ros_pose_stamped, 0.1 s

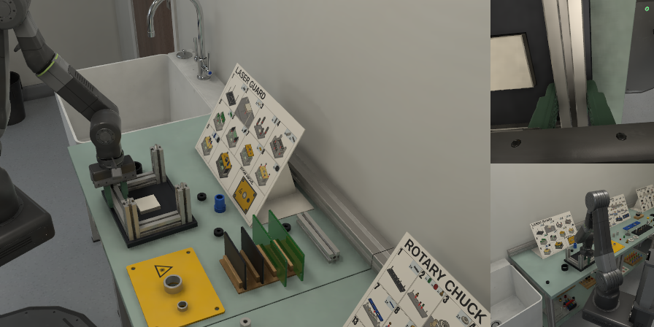R 299 -261 917, 0 0 -100, -94 34 0, 30. Base. Camera -377 -1413 1923, 59 58 -57, 70 -72 -1
pose: {position: {x: 0.2987, y: -0.2615, z: 0.9170}, orientation: {x: 0.575, y: -0.818, z: 0.000, w: 0.001}}
gripper: {position: 0.0298}
base: {forward: 0.0000, left: 0.0000, turn_left: 0.000}

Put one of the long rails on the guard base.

pose: {position: {x: 0.2995, y: -0.2610, z: 0.9155}, orientation: {x: 0.575, y: -0.818, z: 0.001, w: 0.003}}
gripper: {position: 0.0000}
base: {forward: 0.0001, left: 0.0001, turn_left: 0.000}
